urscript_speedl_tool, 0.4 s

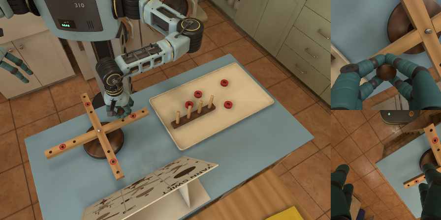R -527 582 525, 0 100 0, 100 0 -6, 112, tips 19 -66 131, 19 66 131, -19 66 131, -19 -66 131. L -163 733 475, 1 100 1, -99 1 10, 0, tips 20 5 129, 19 -7 130, -19 -10 130, -19 11 131. Base. Camera 1689, 0 83 55, 100 -1 0

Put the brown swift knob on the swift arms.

speedl(in_tool([0.000, -0.001, 0.000, 0.00, 0.00, 0.00]), a=5) # right
rq_move(0) # right
set_thumb([0.000, 0.000, 0.000]) # right
set_index([0.000, 0.000, 0.000]) # right
set_middle([0.000, 0.000, 0.000]) # right
set_ring([0.000, 0.000, 0.000]) # right
speedl(in_tool([0.066, 0.112, 0.015, 0.01, 0.00, -0.23]), a=5) # left
rq_move(255) # left
set_thumb([0.000, 0.000, 0.000]) # left
set_index([0.000, 0.000, 0.000]) # left
set_middle([0.000, 0.000, 0.000]) # left
set_ring([0.000, 0.000, 0.000]) # left
set_base([0.000, 0.000, 0.000])
